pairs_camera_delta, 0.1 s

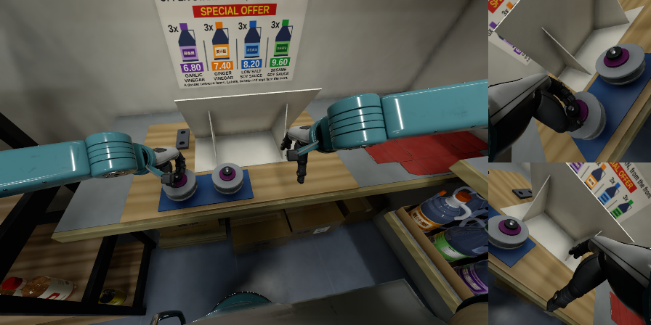R 129 -3 470, 0 66 75, -16 -74 65, 96, tips 15 -12 123, 24 105 125, 6 106 125. L -200 42 523, 1 67 75, -13 74 -66, 37, tips 15 -21 124, 23 -73 126, 7 -73 125. Base. Camera 525, 0 -66 -75

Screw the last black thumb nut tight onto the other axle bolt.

R: position x=+0 y=+0 z=+0 thumb thumb_x=+0 thumb_y=+0 thumb_z=+1 index index_x=+0 index_y=+0 index_z=+0 middle middle_x=+0 middle_y=+0 middle_z=+0 | L: position x=+0 y=-1 z=+0 rotation rx=+0.0 ry=-18.5 rz=-20.4 grip=-6 thumb thumb_x=+0 thumb_y=-5 thumb_z=+0 index index_x=+0 index_y=+7 index_z=+0 middle middle_x=+0 middle_y=+5 middle_z=+0 | base forward=+0 left=+0 turn_left=+0.0
